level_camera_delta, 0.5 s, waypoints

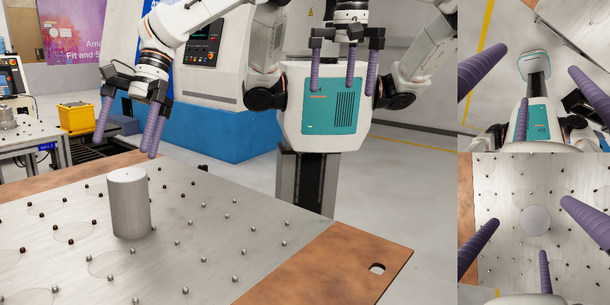R -187 205 634, -23 87 -44, -97 -25 1, 116. L 254 111 770, 0 100 0, -100 0 -3, 116. Camera 378, 0 32 95, 100 0 0

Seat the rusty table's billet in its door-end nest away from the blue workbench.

R491534482 L500500500500500500500
